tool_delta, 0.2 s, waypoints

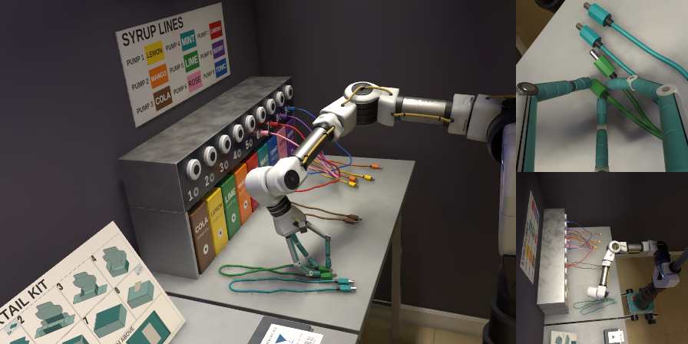R 86 786 1102, 42 90 -3, -90 43 5, 24, tips 0 -22 199, 15 7 199, -14 8 199. Base. Camera 1681, -4 41 91, 99 10 0

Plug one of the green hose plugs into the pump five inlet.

R500499506506500500495t500500500i497500500m504498500 B500500500
